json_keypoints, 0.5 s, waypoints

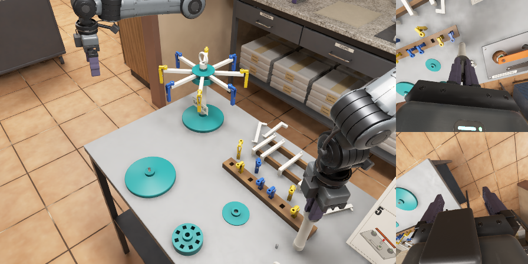R 607 -210 1024, 9 0 -100, 0 -100 0, 94. L 246 556 977, 0 0 -100, 24 97 0, 11. Base. Camera 643 820 1594, -28 -68 -68, -92 39 0
{"right": {"points": [596.2, -210.1, 1143.2, 607.4, -153.4, 1023.6, 607.5, -267.4, 1023.9]}, "left": {"points": [246.0, 556.1, 1097.3, 250.1, 571.0, 977.3, 242.7, 540.5, 977.3]}, "base": [0.0, 0.0, 0.000]}

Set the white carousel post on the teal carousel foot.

{"right": {"points": [597.0, -210.2, 1143.5, 606.7, -153.4, 1023.8, 606.7, -267.4, 1024.0]}, "left": {"points": [301.3, 483.4, 1137.9, 303.1, 492.8, 1017.9, 298.6, 473.4, 1017.9]}}
